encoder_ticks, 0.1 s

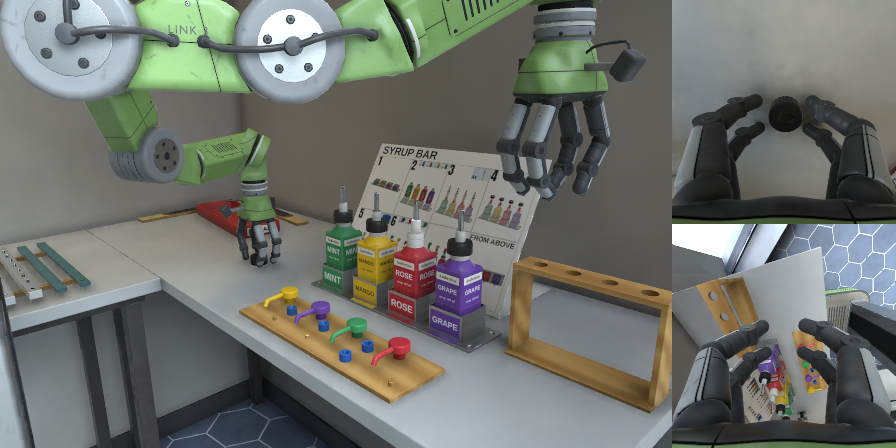R joints 20 -16 91 43 110 159 -84, 472 -337 1100, 0 0 -100, -100 10 0, 32, tips 18 -24 146, 18 24 146, -18 24 146, -18 -24 147. L joints 30 13 0 78 144 111 29, 443 410 818, 0 0 -100, -9 100 0, 47, tips 19 31 147, 18 -32 147, -18 -31 147, -18 32 147. Torso joints 833. Base. Camera -41 -700 1220, 51 82 -27, 84 -54 -3
2273,1863,3078,2534,3304,3855,1095,32,18,-24,146,18,24,146,-18,24,146,-18,-24,147,2394,2199,2049,2934,3685,3312,2373,47,19,31,147,18,-32,147,-18,-31,147,-18,32,147,833,0,0,2048

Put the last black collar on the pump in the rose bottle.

2273,1863,3078,2534,3304,3855,1095,32,18,-24,146,18,25,146,-18,23,146,-18,-24,147,2394,2199,2049,2935,3685,3312,2374,40,19,25,147,18,-26,147,-18,-26,147,-18,25,147,833,0,0,2048
